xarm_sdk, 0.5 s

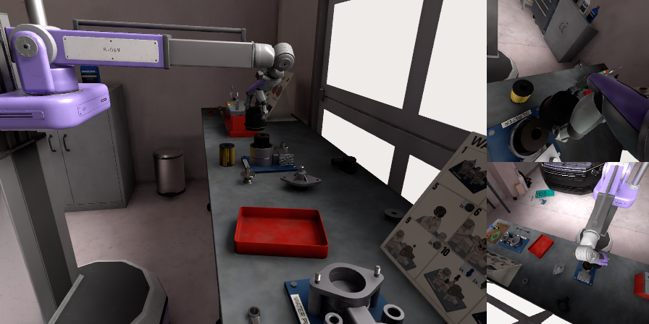R 678 133 182, 0 -1 -100, -60 80 -1, 64, tips 15 6 123, 24 86 123, 6 85 123, -8 28 64, -17 31 57. Camera 596 -965 431, 3 93 -37, 100 -3 0
arm.set_servo_cartesian([677.9, 132.7, 181.6, -179.7, -0.3, -142.9])
arm.set_gripper_position(589)
arm.move_thumb(14.8, 5.9, 122.6)
arm.move_index(23.9, 85.8, 122.9)
arm.move_middle(5.9, 85.1, 123.1)
arm.move_ring(-7.6, 28.5, 64.1)
arm.move_little(-17.0, 31.1, 56.5)

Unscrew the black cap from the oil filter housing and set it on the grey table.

arm.set_servo_cartesian([643.8, 211.0, 180.2, -179.9, -0.2, -163.3])
arm.set_gripper_position(450)
arm.move_thumb(16.0, 34.8, 117.7)
arm.move_index(22.2, 69.2, 122.6)
arm.move_middle(6.0, 70.6, 120.8)
arm.move_ring(-7.8, 28.3, 63.4)
arm.move_little(-16.5, 31.1, 57.8)
